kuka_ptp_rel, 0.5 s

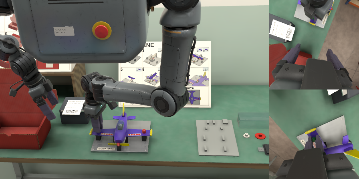R joints -1 0 -59 86 18 -85 -34, 252 73 862, 0 0 -100, 97 -26 0, 14. L joints 63 75 -122 134 -27 -28 43, 204 226 983, 6 -34 -94, -99 -17 0, 94. Torso joints 627. Base. Camera -936 -234 1737, 86 11 -50, 9 -99 -5

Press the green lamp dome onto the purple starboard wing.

R: PTP_REL {A1 -0.17, A2 -0.15, A3 0.24, A4 -0.79, A5 -0.18, A6 0.79, A7 -0.04}
R: GRIP(0.0)
